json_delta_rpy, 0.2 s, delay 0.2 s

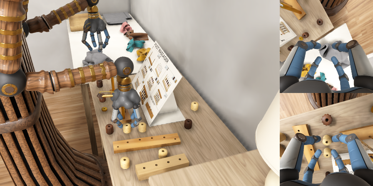R 352 -144 72, 0 0 -100, 85 53 0, 59, tips 0 -39 179, 39 0 179, 0 39 179, -39 0 179. L 307 406 214, 0 0 -100, -98 -21 0, 59, tips 0 39 179, 39 0 179, 0 -39 179, -39 0 179. Base. Camera 176 -1028 836, 22 80 -56, 96 -27 -2

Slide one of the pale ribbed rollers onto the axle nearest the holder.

{"right": {"position": {"x": -0.1, "y": 2.7, "z": -8.4}, "rotation": {"roll": -0.1, "pitch": 0.1, "yaw": 0.6}, "grip": 0.25, "thumb": {"thumb_x": 0.0, "thumb_y": 4.6, "thumb_z": -0.1}, "index": {"index_x": -4.6, "index_y": 0.0, "index_z": 0.0}, "middle": {"middle_x": 0.0, "middle_y": -3.6, "middle_z": -0.3}, "ring": {"ring_x": 3.6, "ring_y": 0.0, "ring_z": 0.0}}}
